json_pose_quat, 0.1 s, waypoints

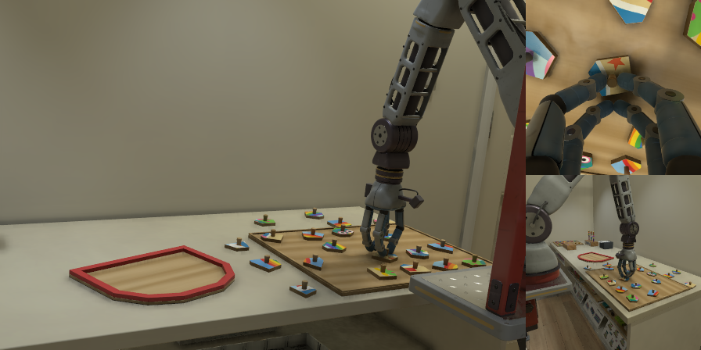R 707 -2 32, 0 0 -100, -29 96 0, 10, tips 18 -14 147, 18 12 147, -18 7 147, -18 -7 147. Camera -451 1001 478, 84 -50 -20, -49 -87 9
{"arm": {"position": [0.707, -0.002, 0.032], "rotation": [0.000, -0.146, 0.989, 0.001], "gripper": 0.010, "thumb": [0.018, -0.014, 0.147], "index": [0.018, 0.012, 0.147], "middle": [-0.018, 0.007, 0.147], "ring": [-0.018, -0.007, 0.147]}}

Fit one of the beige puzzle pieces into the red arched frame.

{"arm": {"rotation": [0.002, -0.145, 0.989, 0.000], "gripper": 0.000, "thumb": [0.018, -0.004, 0.143], "index": [0.018, -0.001, 0.142], "middle": [-0.018, -0.002, 0.141], "ring": [-0.018, 0.002, 0.141]}}
